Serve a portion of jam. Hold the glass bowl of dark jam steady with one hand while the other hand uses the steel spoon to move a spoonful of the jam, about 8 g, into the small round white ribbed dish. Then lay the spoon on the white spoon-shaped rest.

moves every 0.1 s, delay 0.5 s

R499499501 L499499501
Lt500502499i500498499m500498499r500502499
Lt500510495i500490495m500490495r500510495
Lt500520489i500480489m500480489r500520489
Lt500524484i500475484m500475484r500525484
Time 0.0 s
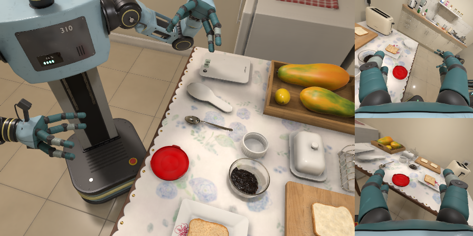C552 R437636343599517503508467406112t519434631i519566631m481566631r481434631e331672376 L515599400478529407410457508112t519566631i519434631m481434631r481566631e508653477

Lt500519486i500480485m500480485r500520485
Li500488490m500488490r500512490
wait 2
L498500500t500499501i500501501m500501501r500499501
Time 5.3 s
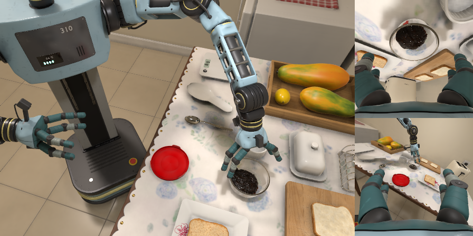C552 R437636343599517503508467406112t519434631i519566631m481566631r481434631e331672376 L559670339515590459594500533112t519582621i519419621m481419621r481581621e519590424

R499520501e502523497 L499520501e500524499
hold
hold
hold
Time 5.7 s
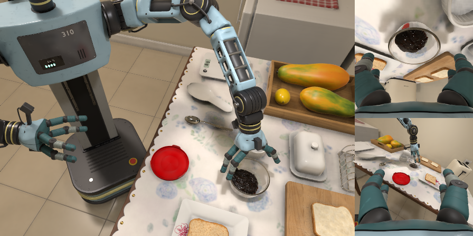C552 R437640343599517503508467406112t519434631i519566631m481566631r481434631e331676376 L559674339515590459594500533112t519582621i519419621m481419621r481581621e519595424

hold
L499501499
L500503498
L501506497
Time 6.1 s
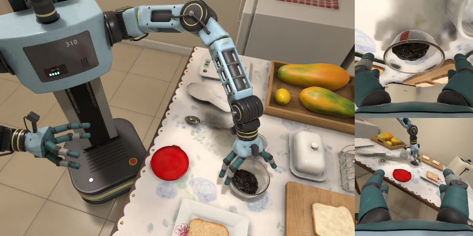C552 R437648343599517503508467406112t519434631i519566631m481566631r481434631e331684376 L559682339515590459594500533112t519582621i519419621m481419621r481581621e519602424

L501509496
L501509496
L501507496
hold
hold
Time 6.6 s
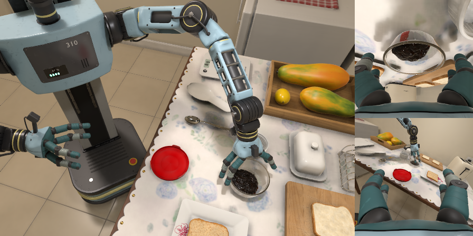C552 R437649343599517503508467406112t519434631i519566631m481566631r481434631e331684376 L559683338515590459594500533112t519582621i519419621m481419621r481581621e519603424

hold
Lt500495503i500505504m500505504r500495504
hold
hold
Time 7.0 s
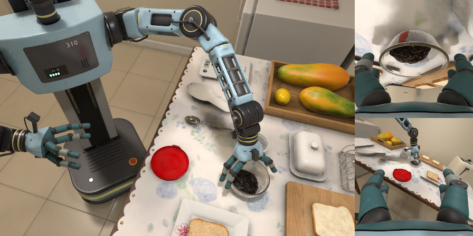C552 R437649343599517503508467406112t519434631i519566631m481566631r481434631e331684376 L560686337515590459594500533112t519582621i519419621m481419621r481581621e519606422

Lt500495503i500505503m500505503r500495503
Lt500496503i500505503m500505503r500495503
Lt500496503i500505503m500505503r500495503
Lt500496503i500504503m500504503r500496503
Lt500499500i500499500m500504503r500496503
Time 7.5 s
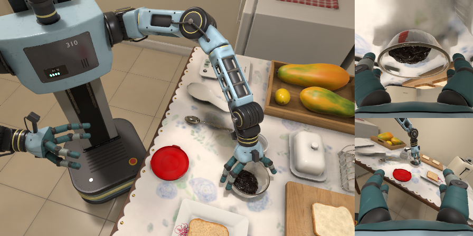C552 R437649343599517503508467406112t519434631i519566631m481566631r481434631e331684376 L560686336515590459594500533112t519579623i519422623m481422623r481578623e519606421

Lt500500499m500504503r500496503
Lt500501499m500506503r500494503
L499499500t500494503i500511505m500508503r500492503
L499496500t500485506i500524508m500523506r500477506
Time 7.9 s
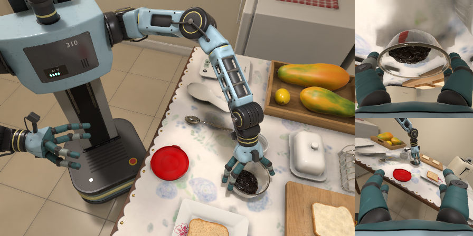C552 R437649343599517503508467406112t519434631i519566631m481566631r481434631e331684376 L560686336515590459594500533112t519575626i519426627m481427627r481573627e519606421

L499492500t500477508i500537509m500537507r500463507
L499485500t500477506i500538507m500539506r500460506
L499479500t500478506i500536507m500539506r500460506
L498477501
L498479502
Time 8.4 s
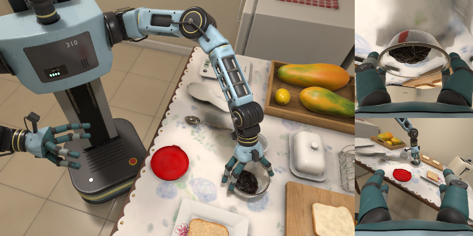C552 R437649343599517503508467406112t519434631i519566631m481566631r481434631e331684376 L560686336515590459594500533112t519574626i519425627m481430629r481571629e519606421

L498485501r500460506
L499491501
hold
hold
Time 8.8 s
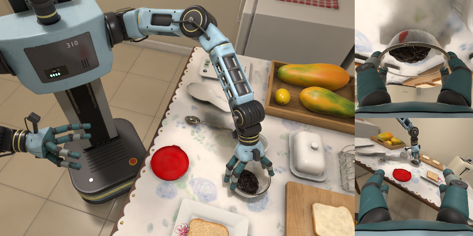C552 R437649343598517503508468406112t519434631i519566631m481566631r481434631e331684376 L560683336515590459594500533112t519569628i519431629m481433630r481568630e519604422

hold
hold
hold
L498497501
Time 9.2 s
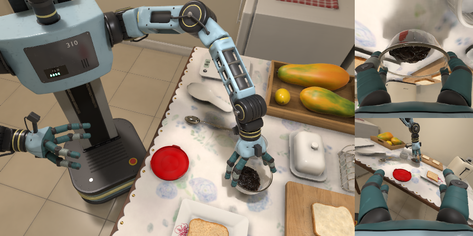C552 R437649343599517503508467406112t519434631i519566631m481566631r481434631e331684376 L560679336515590459594500533112t519569628i519431629m481433630r481568630e518602423

hold
Lt499480506i501534507m501540506r501459506
hold
L498497501
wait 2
R503501503497499502500t500512500i500488500m500488500r500512500 L493497506
R509502505493497504500 L487497511
R519505510486495508500t500511500i500489500m500489500r500511500 L478497520
R528507514481492511500t500510499i500490499m500490499r500510499 L470498528e502479526
R535509518476490515500t500511500i500490500m500490500r500510500 L464498534e501477532
R539509520473489517500t500511500i500489500m500489500r500511500 L460498537501500501500e502481536
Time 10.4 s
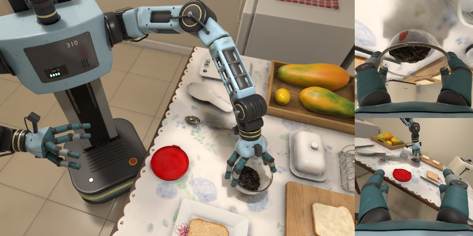C552 R437649343598517503508467406112t519434631i519566631m481566631r481434631e331684376 L560678336515590459594500533112t519569628i519431629m481433630r481568630e518602423

R541510521471489518500t500512500i500489500m500489500r500511500 L458498538e502485538
R542510521471489518500t500511500i500489500m500489500r500511500 L458498538e500487536
R543510522471488518500t500512500i500489500m500489500r500511500 L459500536t499481506i501533507m501541506r501459506e497486530
R543510522471488518500t500512500i500489500m500489500r500511500 L462502534i501533507m501541506r501458506e496488526
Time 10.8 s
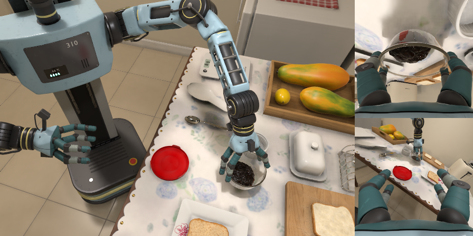C552 R443650345597525505515457411089t519448631i519553632m481553632r481447632e334683370 L555678341515590458594499533112t519569628i519431629m481433630r481568630e518596428

R543510522471488518500t500512500i500488500m500488500r500512500 L469507527i501533507m501541506r501459506e500496519
R542511522471488518500t500506500i500488500m500488500r500512500 L478512519i501533507m501540506r501459506e502501510
R541510522472489517500t500505500i500494500m500494500r500506500 L487516511
R538510520474490516500i500494500m500494500r500506500 L493515506i501532507m501540506r501459506
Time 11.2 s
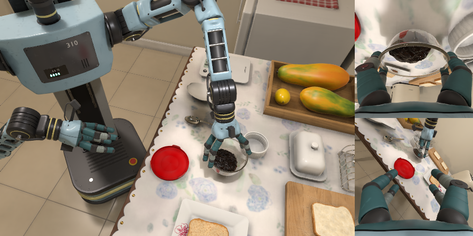C552 R456655352589545506536438430062t519463631i519540631m481540631r481460631e348678356 L542678353515590459594500534112t519569628i519431629m481433630r481568630e519590441

R530507516479492513500t500507498i500491497m500491497r500509497 L496511503i501532507m501540506r501459506
R521504512484493509500t500501499i500498499m500498499r500502499 L497507501t499485505i501524506m501530506r501469506
R511502508491496505500i500499500m500499500r500501500 L498503501t500495502i500508503m500510503r500490503
Rt500498501 Lt500501499i500499499m500499499r500501499
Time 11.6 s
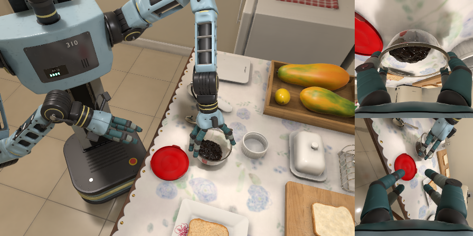C552 R469658357579561501554429455038t519475631i519529632m481529632r481471632e367669348 L533680362515590459594500533112t519570628i519431629m481433630r481568630e518587448

L498500501500500500500t500503498i500497498m500497498r500503498
Lt500505497i500495497m500495497r500504497
Lt500511494i500490494m500487491r500512492
Lt499513492i500490494m500488492r500512492
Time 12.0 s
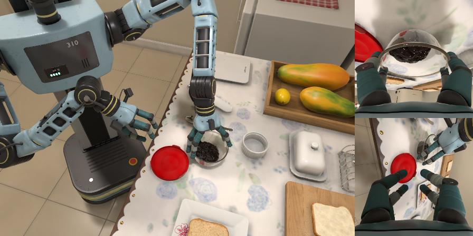C552 R482662363567573489571432483023t519481630i519520630m481520630r481480630e383660346 L531686364514590459594500533112t519570628i519431629m481433630r481568630e518588446

Lt499506497i500493496m500492495r500508495
L499500500i500497498m500497498
Lt500498501
hold
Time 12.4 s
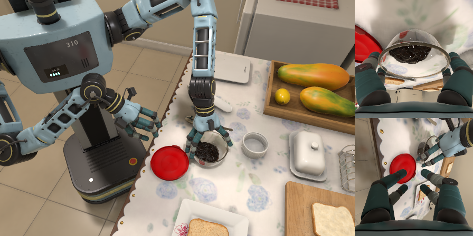C552 R483662364566574488573433486026t519479631i519521631m481521631r481479631e385659347 L531686364515590459594500533112t519573626i519428627m481430628r481571628e518588446

hold
hold
hold
hold
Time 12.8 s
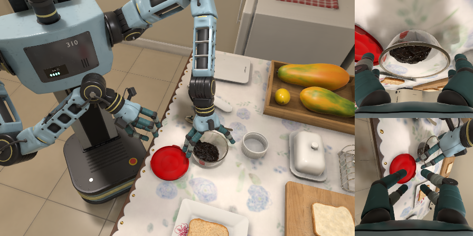C552 R483662364566574488573433486026t519479631i519521631m481521631r481479631e385659347 L531686364514590459594500533112t518583621i519418621m481418621r481582621e518588446

hold
R498498501
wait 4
L499493501
L499485501
L499474502
L498466503500499500500t500494505i500506504m500506505r500494504
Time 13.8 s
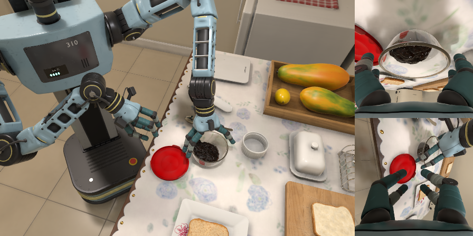C552 R483662364566574488573433486026t519479631i519521631m481521631r481479631e385659347 L531686364514590459594500533112t518582621i519418621m481418621r481582621e518588446

L499467506502495502500t500487508i500512508m500512508r500488508
L499473511504491505500t500487508m500513508
L501484516507485508500t500487506i500512507m500514507r500488507
L502493521509481510500t500489503i500513504m500513504r500488504
L503499524510478511500t500490502i500513503m500511502r500488503
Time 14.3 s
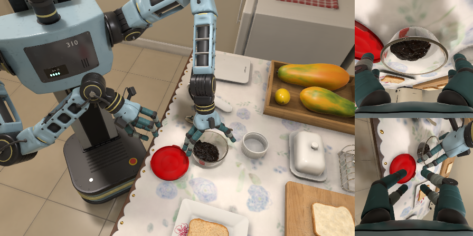C552 R483662364566574488573433486026t519479631i519521631m481521631r481479631e385659347 L531682364515590459594500533112t518582621i519418621m481418621r481582621e518587448

L502502526511477511500t500487500i500511501m500513500r500490501
L502503526512477511500t500488500i500512500m500512500r500487500
L502503526512477511500t500489500i500511500m500512500r500488500
L503503526511476512500t500488500i500511500m500512500r500488500
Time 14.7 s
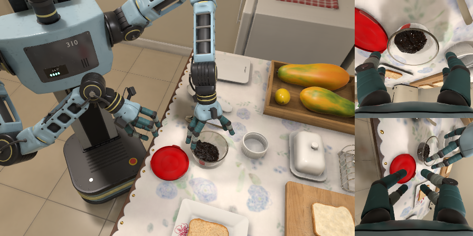C552 R483662364566574488573433486026t519479631i519521631m481521631r481479631e385659347 L531673367514592463591503541112t518568630i519429629m481430629r481571628e517585454

L503503527511476512500t500488500i500511500m500512500r500488500
L503503527511476512500t500489500i500511500m500512500r500488500
L503503526511477511500t500488500i500511500m500512500r500488500
L503504526511477511500t500488500i500511500m500512500r500488500
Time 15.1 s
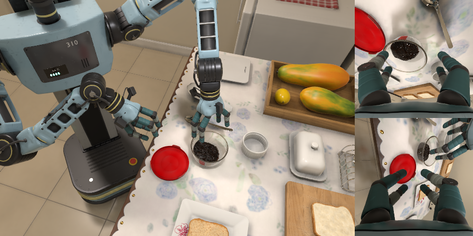C552 R483662364566574488573433486026t519479631i519521631m481521631r481479631e385659347 L532674375509597477577507563093t518553631i519444631m481445631r481557631e516584455

L503503525511478511500t500488500i500511500m500512500r500488500
L502503521509482509500t500488500i500512500m500512500r500488500
L501502516507487507500t500492500i500512500m500512500r500488500
L500501509504492504500t500494500i500513500m500506500r500488500
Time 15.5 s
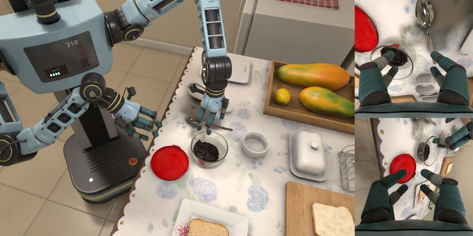C552 R483662364566574488573433486026t519479631i519521631m481521631r481479631e385659347 L533675384500600491556507582067t519539631i519457631m481459631r481543631e516585455

Lt500496500i500506500m500506500r500495500
L499499502i500506500m500504500r500495500
Lt500494499i500508498m500509498r500493498
Lt500500499i500503500m500502500r500498500
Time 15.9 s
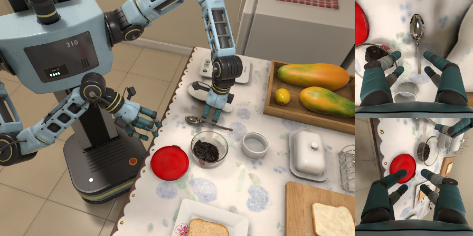C552 R483662364566574488573433486026t519479631i519521631m481521631r481479631e385659347 L534676392490600500536503593044t519527631i519467632m481470631r481532631e517586456

Lt500501500i500501500r500499500
R504502501
R512505502
R527510503 L499501500
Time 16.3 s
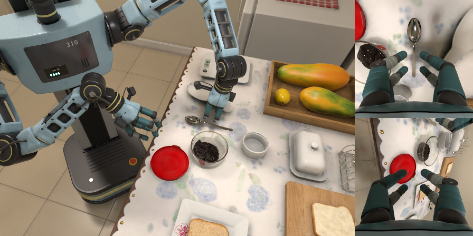C552 R483662364566574488573433486026t519479631i519521631m481521631r481479631e385659347 L535677395485599504527500596023t519518631i519479632m481480631r481521631e517586455

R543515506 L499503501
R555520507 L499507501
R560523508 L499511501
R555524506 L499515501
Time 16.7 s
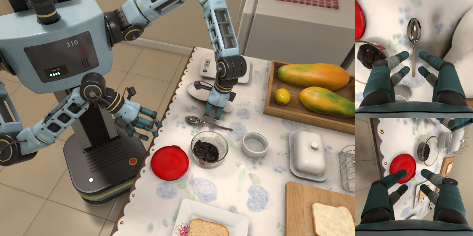C552 R483662364566574488573433486026t519479631i519521631m481521631r481479631e385659347 L535677395485599504527500596019t519517631i519483631m481483631r481518631e517586456

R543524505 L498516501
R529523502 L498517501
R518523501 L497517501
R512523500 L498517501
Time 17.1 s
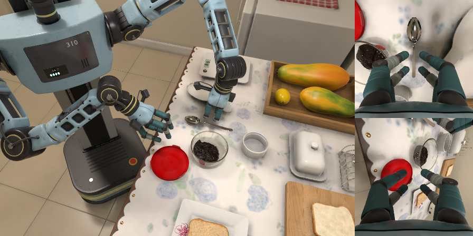C552 R495667366565575488573434486026t519479631i519521631m481521631r481479631e393657351 L535678395485599504527500596020t519518631i519483631m481483631r481518631e518587455

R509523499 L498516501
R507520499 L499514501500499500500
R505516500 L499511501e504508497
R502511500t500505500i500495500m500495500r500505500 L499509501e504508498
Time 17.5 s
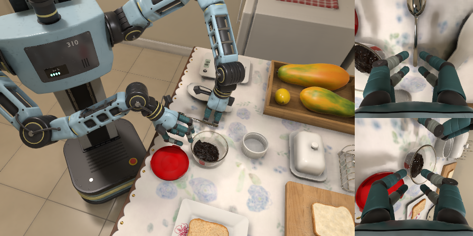C552 R512675367565575488574434486026t519479631i519521631m481521631r481479631e403654359 L535683395485599504527500596020t519518631i519483631m481482631r481518631e519588453

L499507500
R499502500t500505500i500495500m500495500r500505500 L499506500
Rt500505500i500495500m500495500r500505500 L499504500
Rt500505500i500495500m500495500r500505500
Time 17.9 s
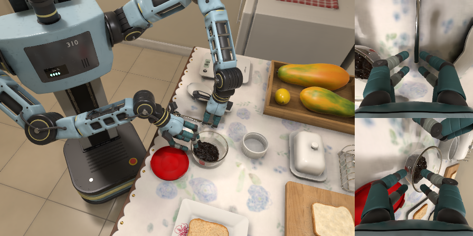C552 R516683367566574488573433486026t519479631i519521631m481521631r481479631e405655362 L534689395485599504526500596020t519518631i519483631m481482631r481518631e520590452

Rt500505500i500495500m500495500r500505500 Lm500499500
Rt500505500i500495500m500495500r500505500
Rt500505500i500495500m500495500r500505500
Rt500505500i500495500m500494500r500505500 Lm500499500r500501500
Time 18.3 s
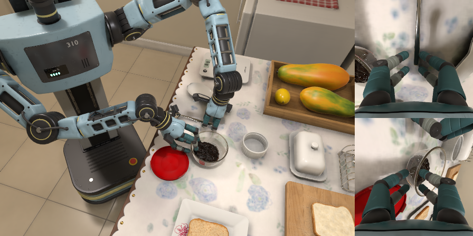C552 R517686367566574488573433486018t519483631i519518631m481518631r481482631e405656363 L535692395485599504526500597020t519518631i519483631m481482631r481518631e521592451

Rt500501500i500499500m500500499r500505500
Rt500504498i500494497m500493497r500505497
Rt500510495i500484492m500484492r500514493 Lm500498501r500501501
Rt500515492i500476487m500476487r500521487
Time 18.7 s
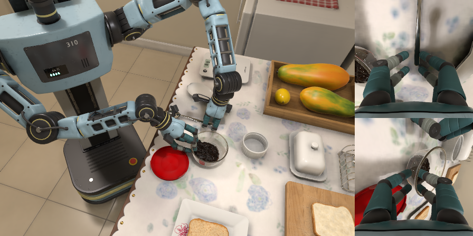C552 R516686367566574488573433486008t519489631i519512631m481512631r481488631e405656363 L535692395485599504526500597020t519518631i519483631m481483631r481518631e521592451

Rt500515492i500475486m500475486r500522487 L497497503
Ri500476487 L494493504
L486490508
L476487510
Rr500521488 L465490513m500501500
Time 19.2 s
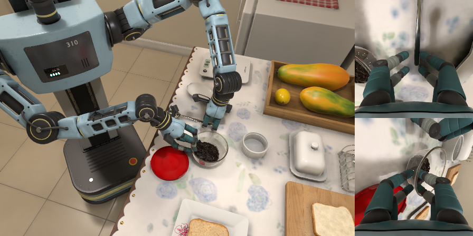C552 R517686367566574488573433486001t519493631i519509631m481510631r481492631e405656363 L535692395485599504526500597020t519518631i519483631m481483631r481518631e521592451

L458494514
L460500513
L467503510
L478506507
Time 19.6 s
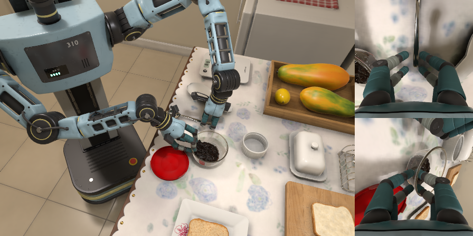C552 R517686366566575488573433486000t519493630i519509631m481509631r481493630e405656363 L533691396485599504526500597020t519518631i519483631m481481631r481518631e520591452

L486508504
L493508502500501500500
L495506501
L497503501
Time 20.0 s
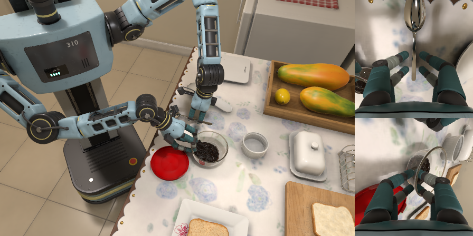C552 R517686366566575488573433486000t519493630i519509631m481509631r481493630e405656363 L520689401485599504526500597020t519518631i519483631m481482631r481519632e517586456

L498501501500500500500
Lr500499500
hold
hold
